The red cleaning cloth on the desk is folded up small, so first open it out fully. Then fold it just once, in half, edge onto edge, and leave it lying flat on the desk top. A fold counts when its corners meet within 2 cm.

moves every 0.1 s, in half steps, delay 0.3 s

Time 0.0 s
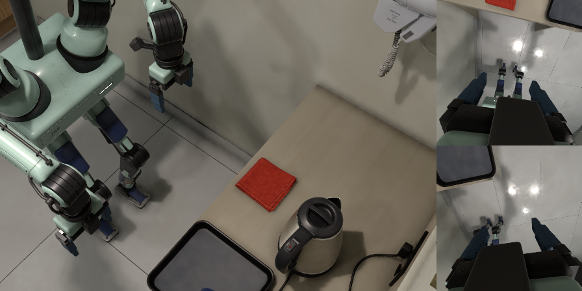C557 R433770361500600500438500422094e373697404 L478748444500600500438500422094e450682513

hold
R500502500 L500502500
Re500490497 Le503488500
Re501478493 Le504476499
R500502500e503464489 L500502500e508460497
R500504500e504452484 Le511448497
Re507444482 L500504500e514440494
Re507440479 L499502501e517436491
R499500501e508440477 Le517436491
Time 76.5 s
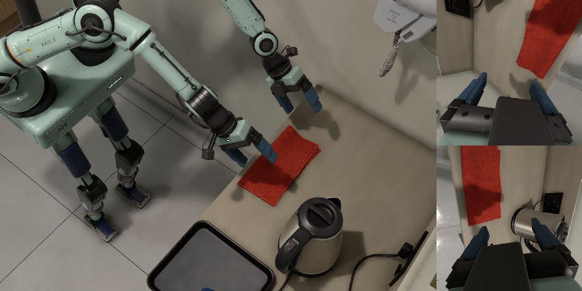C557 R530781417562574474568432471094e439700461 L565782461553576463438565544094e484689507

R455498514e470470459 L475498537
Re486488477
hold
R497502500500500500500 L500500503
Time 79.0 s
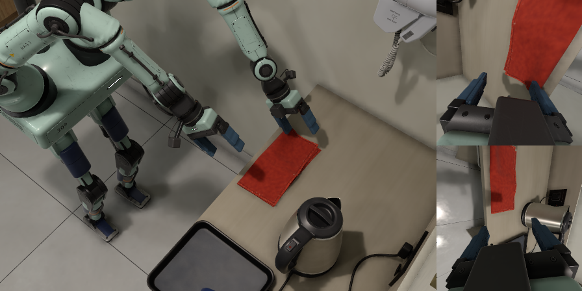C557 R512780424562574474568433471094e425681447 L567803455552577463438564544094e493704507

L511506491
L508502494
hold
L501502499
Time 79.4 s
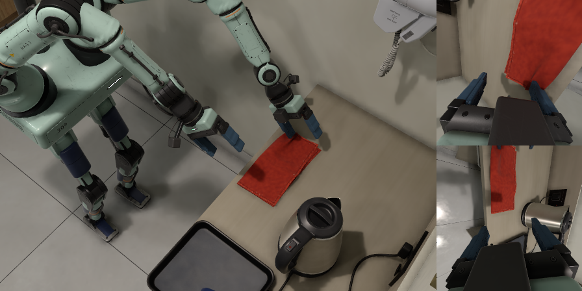C557 R512780424562574474568433471094e425681447 L570805453552577462438564544094e494708504

hold
hold
hold
L500496500
L501492499
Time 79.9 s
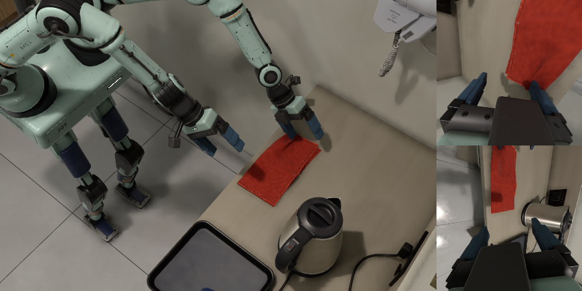C557 R512780424562574474568433471094e425681447 L571806452552576463438564544094e494709503

L501480499
L503468497
L503452500
L501442501
L503442503
L501452501
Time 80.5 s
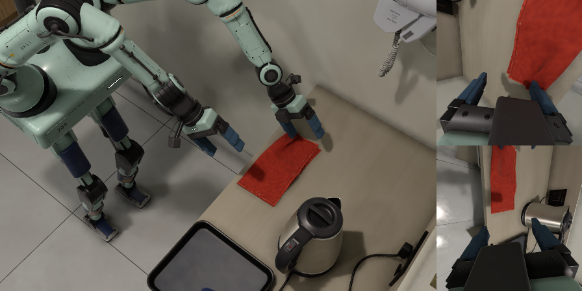C557 R512780424562574474568433471094e425681447 L571804452552576462438564544094e493708503

L501468501
hold
hold
hold
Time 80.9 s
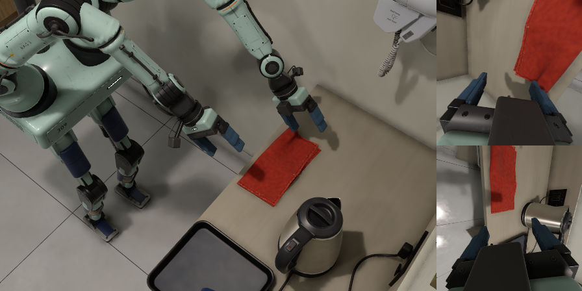C557 R512780424562574474568433471094e425681447 L571795452553576462438565544094e490702502

hold
L501502499499496501460
L503504497496490504460
L504508496490480510460
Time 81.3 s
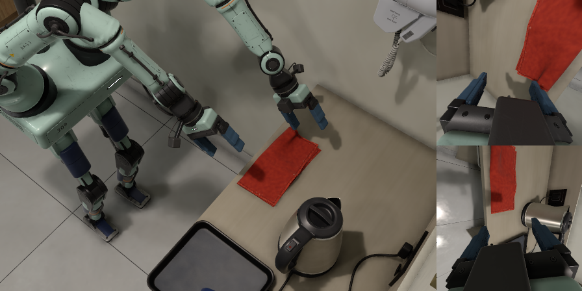C557 R512780424562574474568433471094e425681447 L571793452552576463438564544094e490700502

L506510494486472514481
L508512494483464517500
L508512491480460520500
L508514491480458520500
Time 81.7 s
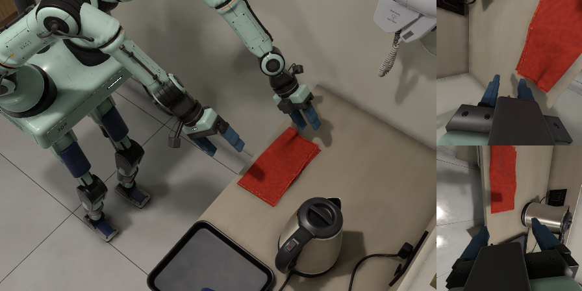C557 R512780424562574474568433471094e425681447 L571793452553577463436564542041e489701500

L508514491479458521500
L508514491479458521500
L511514494479458521500
L510514493479456521500
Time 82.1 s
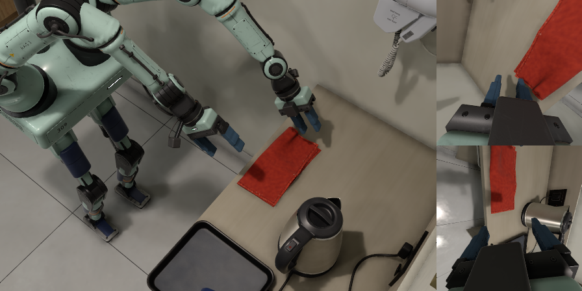C557 R512780424562574474568433471094e425681447 L573795451552578466423560521034e488703495

L510514493482456521500
L510514493482456521500
L510514493480458520500
L511516494479458521500e496538467
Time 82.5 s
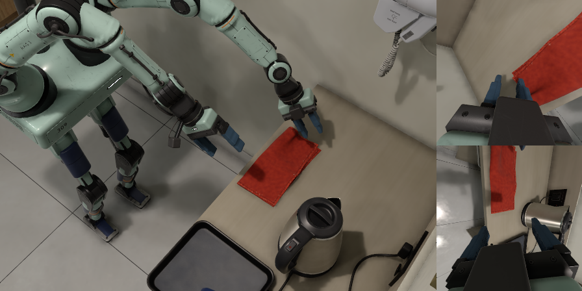C557 R512780424562574474568433471094e425681447 L574798450550581469414552496034e487707489

L511516494479458521500e498540473
L511516494479458521500
L510516496479458521500
L508516497479456521500
